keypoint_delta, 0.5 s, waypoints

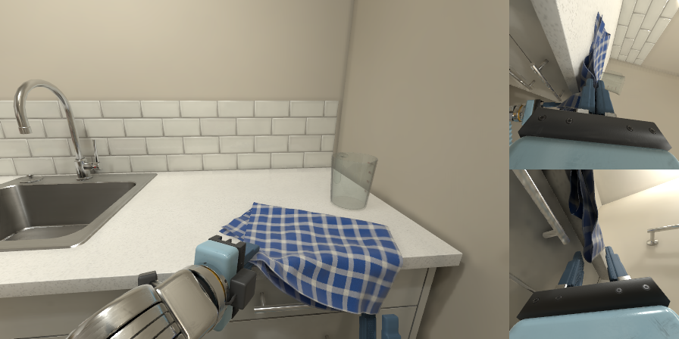R 241 394 324, 8 -90 43, 26 -40 -88, 42. L -10 247 316, 39 28 88, 11 -96 26, 7. Camera 1201, 0 29 96, 100 0 0

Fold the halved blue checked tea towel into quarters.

R501489506500498498500499497 L500500500499504499500496501
